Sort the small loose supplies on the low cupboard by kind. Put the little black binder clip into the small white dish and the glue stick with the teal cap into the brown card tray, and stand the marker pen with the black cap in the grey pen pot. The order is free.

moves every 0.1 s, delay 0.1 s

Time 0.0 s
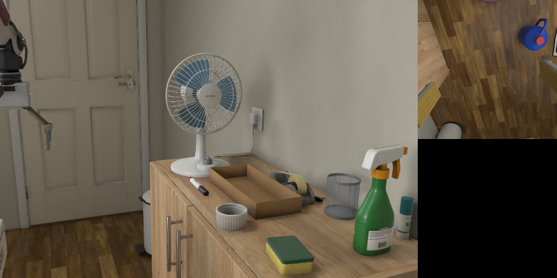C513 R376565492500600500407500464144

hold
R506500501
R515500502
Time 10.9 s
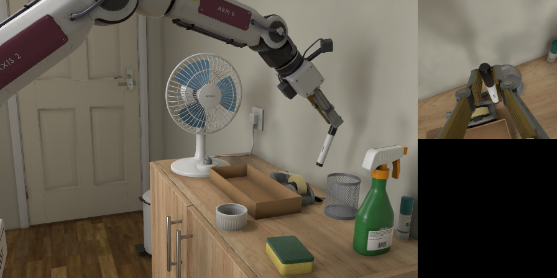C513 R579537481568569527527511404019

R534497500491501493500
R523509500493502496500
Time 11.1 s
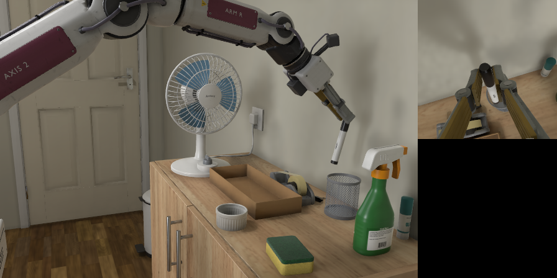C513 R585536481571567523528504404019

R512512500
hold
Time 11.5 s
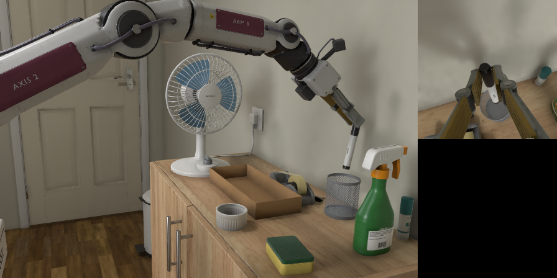C513 R588539481572567519526500403019

R499511501
R498523501
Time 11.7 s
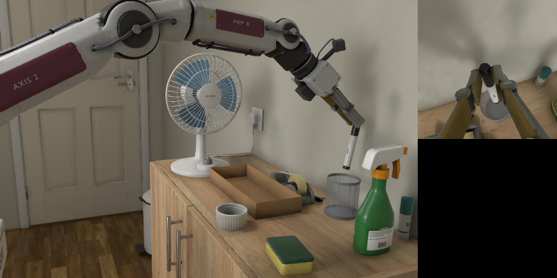C513 R588539481572567519526500403019

R498536501
R499543501
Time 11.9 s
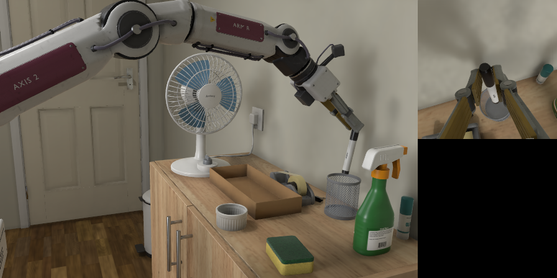C513 R588545481572567519526500403019

R499547500
R500547500
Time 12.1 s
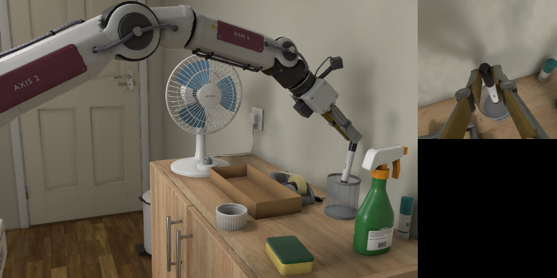C513 R588551482572567519526500403019

R500541500
R500535500
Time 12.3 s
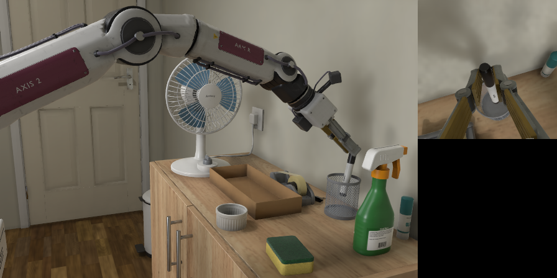C513 R588560482572567519526500403019

R499526500
R499518500
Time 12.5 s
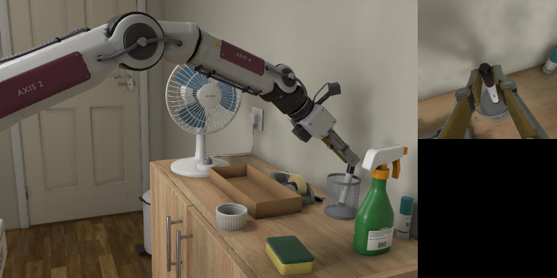C513 R588564482572567520526500403019

R499511500
R500505500
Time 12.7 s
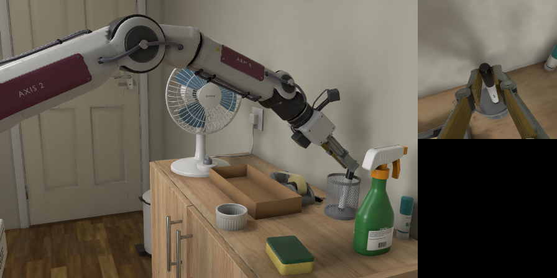C513 R588568482572567520526500403019

hold
hold
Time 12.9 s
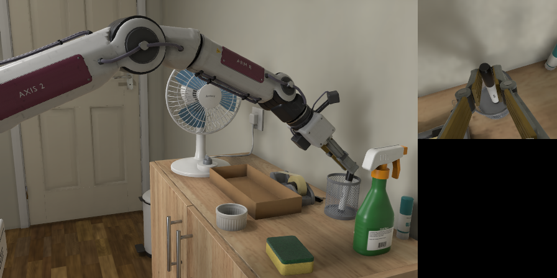C513 R588568482572567520526500403019

hold
R500500500500500500517
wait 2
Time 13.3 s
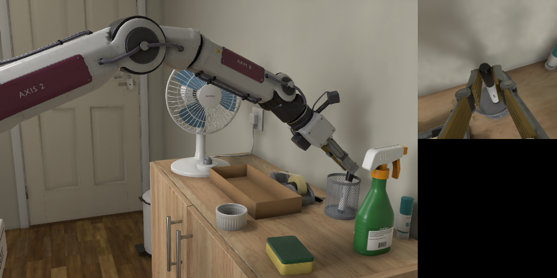C513 R588568482572567520526500403019

hold
hold
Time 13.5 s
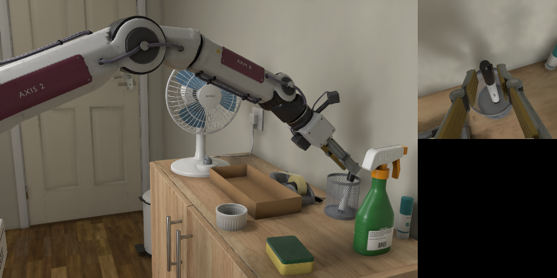C513 R588568482572567520526500403036

hold
hold
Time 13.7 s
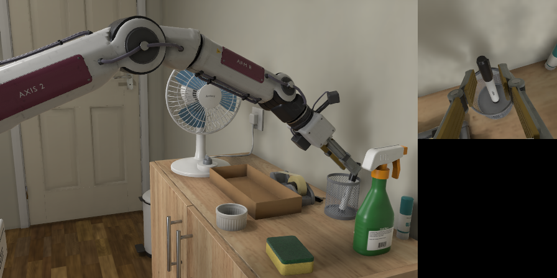C513 R588568482572567520526500403036

hold
R491492500500499501500
R482485502499497502483
R474483516499494503500
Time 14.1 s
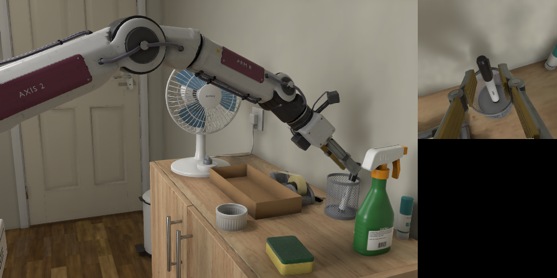C513 R586567482572567520527500404036

R471491531498491505500
R476504544498489506500
